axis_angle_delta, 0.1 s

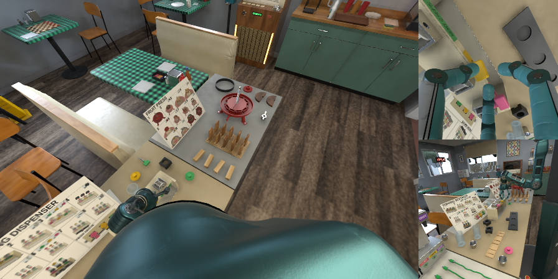R 334 127 183, -1 0 -100, -90 44 0, 32, tips 0 -24 153, 22 12 153, -21 12 153. Base. Head -25 55. Camera 96 -30 923, 52 -24 -82, -42 -91 0

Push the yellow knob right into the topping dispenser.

position: 0.7 0.3 0.1; rotation: 0.80 -0.53 -0.28 0.1; gripper: 2.4; thumb: 0.0 0.5 0.0; index: -0.4 -0.2 0.0; middle: 0.4 -0.3 0.0
base: 0.0 0.0 0.0
